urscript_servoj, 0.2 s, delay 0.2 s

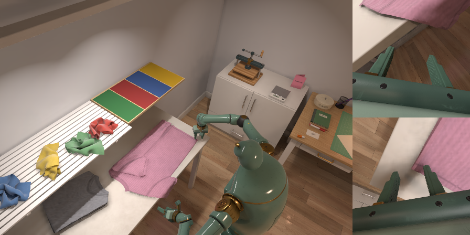R joints 95 45 -89 81 116 -102 -69, 594 -295 818, 0 0 -100, 68 73 0, 46. L joints 51 80 -90 133 -10 -59 75, 452 311 758, 84 -9 -53, -44 -68 -58, 63. Torso joints 215. Base. Camera 46 906 2302, 39 -60 -70, -79 -61 8
servoj([1.6664, 0.7811, -1.5496, 1.4113, 2.0304, -1.7740, -1.2073]) # right
rq_move(149) # right
servoj([0.8977, 1.3905, -1.5698, 2.3210, -0.1759, -1.0376, 1.3009]) # left
rq_move(108) # left
set_torso([0.215])
set_base([0.000, 0.000, 0.0000])

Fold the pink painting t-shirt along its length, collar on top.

servoj([1.6674, 0.7822, -1.5502, 1.4135, 2.0317, -1.7757, -1.2050]) # right
servoj([0.7771, 1.3620, -1.5556, 2.1734, -0.7121, -0.8545, 1.7551]) # left
rq_move(115) # left
set_base([0.000, 0.000, 0.0001])
